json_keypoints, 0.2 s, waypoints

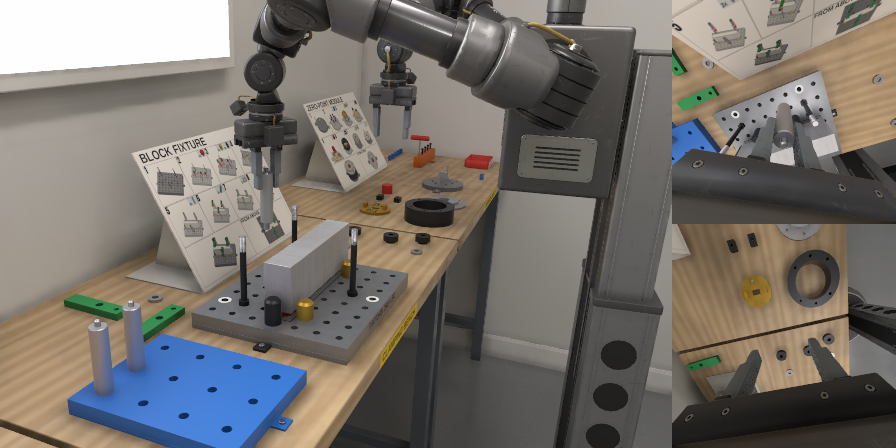R 412 -331 243, 0 0 -100, -99 12 0, 66. L 564 145 215, 0 0 -100, -67 -74 0, 24. Base. Camera 131 1215 514, 25 -92 -32, -96 -27 3
{"right": {"points": [411.8, -330.2, 363.5, 454.3, -336.0, 243.5, 369.0, -325.4, 243.5]}, "left": {"points": [563.5, 144.4, 334.6, 548.6, 128.1, 214.5, 578.4, 161.0, 214.6]}, "base": [0.0, 0.0, 0.000]}

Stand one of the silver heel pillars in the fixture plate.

{"right": {"points": [411.7, -329.9, 363.5, 454.2, -335.6, 243.5, 368.9, -325.0, 243.6]}, "left": {"points": [558.9, 105.9, 304.6, 548.1, 94.0, 184.6, 569.5, 117.7, 184.6]}}
